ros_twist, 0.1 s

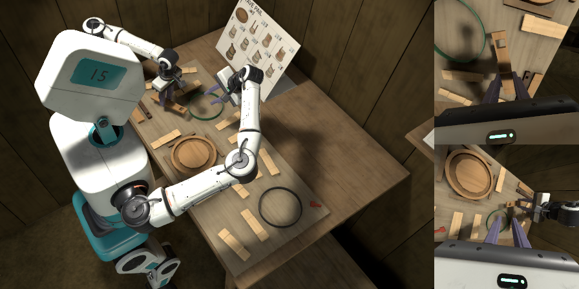R 478 80 243, -23 57 -79, -15 78 61, 30. L 378 289 81, -9 15 -98, -94 -35 3, 32. Base. Camera 2 -705 1299, 30 47 -83, 84 -54 0

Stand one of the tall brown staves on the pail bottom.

right_twist: {linear: {x: 0.000, y: 0.000, z: 0.000}, angular: {x: 0.00, y: 0.00, z: 0.00}}
right_gripper: {position: 0.030}
left_twist: {linear: {x: 0.062, y: -0.112, z: 0.047}, angular: {x: -0.69, y: -0.15, z: -0.04}}
left_gripper: {position: 0.000}
cmd_vel: {linear: {x: 0.000, y: 0.000}, angular: {z: 0.00}}
